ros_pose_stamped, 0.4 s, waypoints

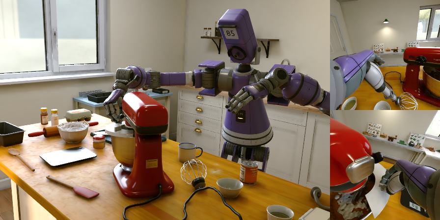R 620 -361 212, 10 37 -92, 97 -25 0, 1, tips 14 38 124, 24 53 125, 6 54 125, -10 42 56. L 558 127 318, 32 -54 -78, -94 -7 -34, 96, tips 15 12 123, 21 -105 125, 4 -106 126, -12 -107 122. Base. Camera 1708 511 587, -84 -49 -23, -51 86 3
right_pose: {position: {x: 0.6203, y: -0.3612, z: 0.2117}, orientation: {x: -0.776, y: -0.599, z: -0.156, w: 0.121}}
right_gripper: {position: 0.0009}
right_thumb: {thumb_x: 0.0141, thumb_y: 0.0378, thumb_z: 0.1240}
right_index: {index_x: 0.0241, index_y: 0.0530, index_z: 0.1250}
right_middle: {middle_x: 0.0061, middle_y: 0.0543, middle_z: 0.1252}
right_ring: {ring_x: -0.0100, ring_y: 0.0420, ring_z: 0.0559}
left_pose: {position: {x: 0.5583, y: 0.1270, z: 0.3179}, orientation: {x: 0.654, y: -0.679, z: 0.324, w: 0.074}}
left_gripper: {position: 0.0960}
left_thumb: {thumb_x: 0.0153, thumb_y: 0.0123, thumb_z: 0.1226}
left_index: {index_x: 0.0206, index_y: -0.1045, index_z: 0.1246}
left_middle: {middle_x: 0.0039, middle_y: -0.1061, middle_z: 0.1255}
left_ring: {ring_x: -0.0124, ring_y: -0.1068, ring_z: 0.1216}
base: {forward: 0.0000, left: 0.0000, turn_left: 0.000}

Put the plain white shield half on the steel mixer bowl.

right_pose: {position: {x: 0.6410, y: -0.3562, z: 0.2113}, orientation: {x: -0.706, y: -0.680, z: -0.142, w: 0.137}}
right_gripper: {position: 0.0002}
right_thumb: {thumb_x: 0.0172, thumb_y: 0.0552, thumb_z: 0.1176}
right_index: {index_x: 0.0221, index_y: 0.0453, index_z: 0.1218}
right_middle: {middle_x: 0.0056, middle_y: 0.0472, middle_z: 0.1220}
right_ring: {ring_x: -0.0100, ring_y: 0.0420, ring_z: 0.0558}
left_pose: {position: {x: 0.5589, y: 0.1274, z: 0.3172}, orientation: {x: 0.654, y: -0.679, z: 0.324, w: 0.075}}
left_thumb: {thumb_x: 0.0152, thumb_y: 0.0131, thumb_z: 0.1224}
left_index: {index_x: 0.0206, index_y: -0.1051, index_z: 0.1240}
left_middle: {middle_x: 0.0040, middle_y: -0.1063, middle_z: 0.1255}
left_ring: {ring_x: -0.0130, ring_y: -0.1072, ring_z: 0.1216}
base: {forward: 0.0001, left: -0.0002, turn_left: 0.000}
